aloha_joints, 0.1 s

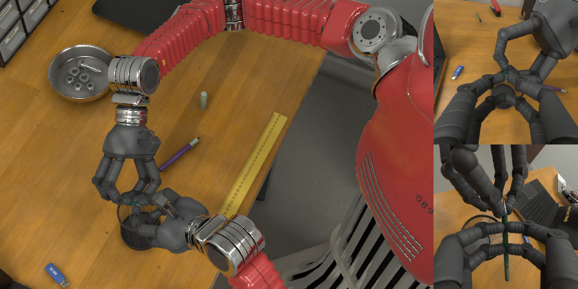R joints 54 55 -42 107 -85 60 -159, 565 -167 132, 32 73 -61, 86 4 50, 1, tips 18 -9 129, 18 8 130, -18 8 129, -18 -9 130. L joints 53 6 -44 109 -138 80 -75, 535 -131 149, 40 -68 -61, -80 -58 13, 0, tips 18 8 146, 18 -8 147, -18 -6 146, -18 6 146. Torso joints 354. Camera 643 386 1257, -21 -47 -86, -94 34 4
[0.918, 0.109, -0.771, 1.906, -2.411, 1.389, -1.304, 0.00, 0.018, 0.008, 0.146, 0.018, -0.008, 0.147, -0.018, -0.006, 0.146, -0.018, 0.006, 0.146, 0.949, 0.952, -0.733, 1.875, -1.487, 1.045, -2.769, 0.01, 0.018, -0.009, 0.129, 0.018, 0.008, 0.130, -0.018, 0.008, 0.129, -0.018, -0.009, 0.130, 0.354]

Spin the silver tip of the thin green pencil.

[0.956, 0.146, -0.810, 1.897, -2.373, 1.348, -1.453, 0.00, 0.018, -0.001, 0.143, 0.018, 0.005, 0.141, -0.018, 0.005, 0.141, -0.018, -0.005, 0.141, 0.949, 0.953, -0.733, 1.875, -1.486, 1.045, -2.770, 0.00, 0.018, 0.006, 0.118, 0.018, -0.016, 0.111, -0.018, -0.016, 0.111, -0.018, 0.016, 0.110, 0.354]
